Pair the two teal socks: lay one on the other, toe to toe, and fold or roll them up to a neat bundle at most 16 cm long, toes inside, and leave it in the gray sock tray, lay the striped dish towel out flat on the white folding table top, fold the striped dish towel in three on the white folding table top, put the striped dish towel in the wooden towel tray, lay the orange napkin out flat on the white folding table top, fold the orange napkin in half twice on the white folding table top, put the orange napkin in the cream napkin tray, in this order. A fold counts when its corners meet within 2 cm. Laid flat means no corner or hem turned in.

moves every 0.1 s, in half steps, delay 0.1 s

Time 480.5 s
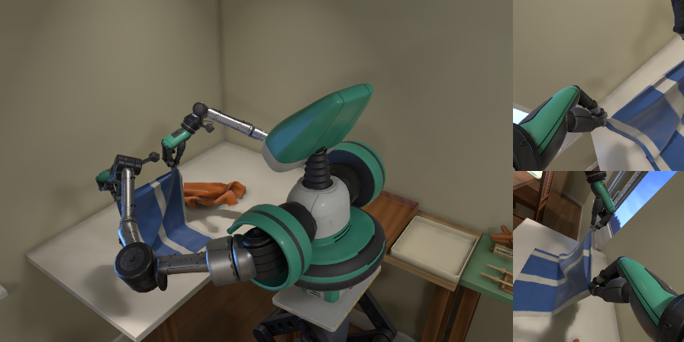C531 R425706598487599492417485447000t514542625i525552626m505547626r490543556l478542551e525681588 L387704550488598513568518429000t515461626i524450625m508451627r490457556l478458551e430687447

hold
hold
hold
hold
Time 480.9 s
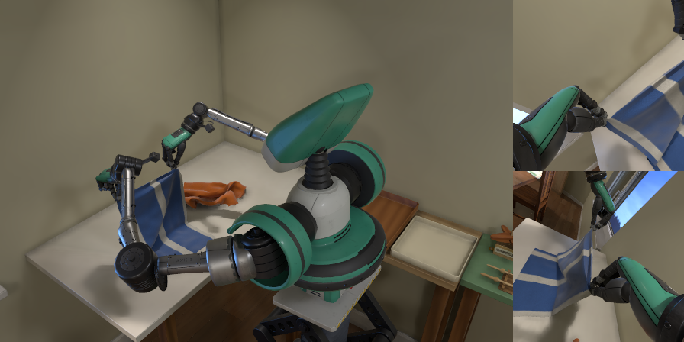C531 R425706598487599492417485447000t514542625i525552626m505547626r490543556l478542551e525681588 L388704550488598513568518429000t515461626i524450625m508451627r490457556l478458551e430687447

hold
hold
hold
hold
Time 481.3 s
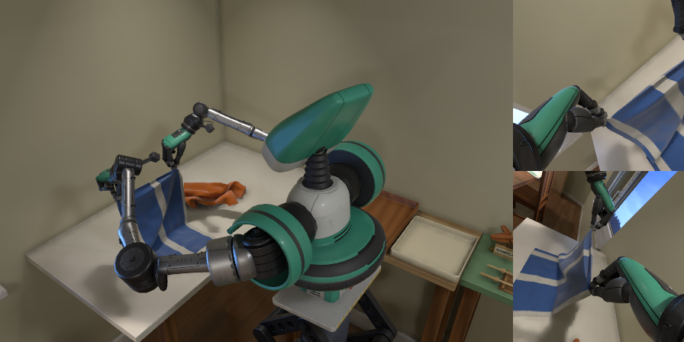C531 R425706598487599492417485447000t514542625i525552626m505547626r490543556l478542551e525681588 L388704550488598513568518429000t515461626i524450625m508451627r490457556l478458551e430687447

hold
hold
hold
hold
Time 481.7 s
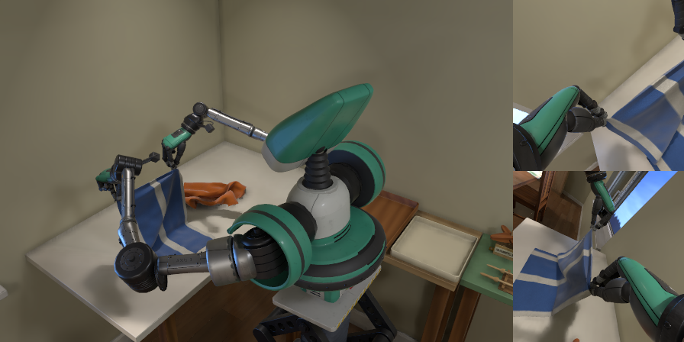C531 R425706598487599492417485447000t514542625i525552626m505547626r490543556l478542551e525681588 L388704550488598513568518429000t515461626i524450625m508451627r490457556l478458551e430687447

hold
hold
hold
hold
